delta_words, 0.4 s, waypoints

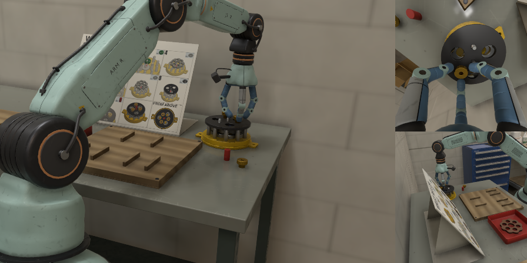R 137 321 1173, 0 100 0, -2 0 100, 35, tips 0 -25 146, 22 13 146, -22 12 146. Base. Camera 409, 2 31 95, 100 -6 0

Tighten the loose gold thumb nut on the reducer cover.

R right 0 ccw 51 close 5t500504500i497498500m504498500 B500500500
